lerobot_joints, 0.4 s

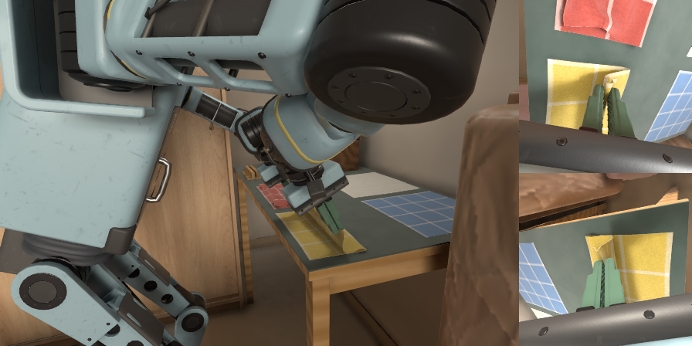R joints 106 52 -114 137 -144 76 7, 403 -206 831, 46 0 -89, -89 0 -46, 2. L joints 84 12 -90 116 34 -102 8, 399 -15 830, 45 0 -89, 89 0 45, 8. Torso joints 424. Base. Camera 151 -660 1073, 22 95 -24, 97 -24 -6
{"right_j1.pos": 106.4, "right_j2.pos": 52.0, "right_j3.pos": -113.5, "right_j4.pos": 137.2, "right_j5.pos": -144.5, "right_j6.pos": 75.9, "right_j7.pos": 7.4, "right_grip.pos": 2, "left_j1.pos": 84.4, "left_j2.pos": 11.7, "left_j3.pos": -89.8, "left_j4.pos": 116.2, "left_j5.pos": 33.5, "left_j6.pos": -102.3, "left_j7.pos": 7.7, "left_grip.pos": 7, "t1.pos": 424.4, "forward.pos": 0.0, "left.pos": 0.0, "turn_left.pos": 0.0}

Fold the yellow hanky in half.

{"right_j1.pos": 101.6, "right_j2.pos": 51.9, "right_j3.pos": -115.9, "right_j4.pos": 139.9, "right_j5.pos": -155.0, "right_j6.pos": 79.0, "right_j7.pos": 11.9, "right_grip.pos": 0, "left_j1.pos": 82.3, "left_j2.pos": 11.2, "left_j3.pos": -94.2, "left_j4.pos": 118.2, "left_j5.pos": 26.9, "left_j6.pos": -103.3, "left_j7.pos": 11.3, "left_grip.pos": 6, "t1.pos": 424.4, "forward.pos": 0.0, "left.pos": 0.0, "turn_left.pos": 0.0}
